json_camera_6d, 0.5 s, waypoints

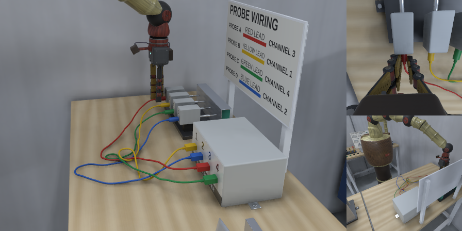R -54 -69 1270, -3 92 40, 24 39 -89, 12. Camera 515, 0 -92 -40
{"arm": {"position": [-0.054, -0.069, 1.270], "rotation": [0.970, -0.069, 0.235, 0.243, 0.391, -0.888], "gripper": 0.012}}

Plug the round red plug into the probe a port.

{"arm": {"position": [-0.051, -0.070, 1.270], "rotation": [0.969, -0.061, 0.239, 0.243, 0.388, -0.889], "gripper": 0.000}}
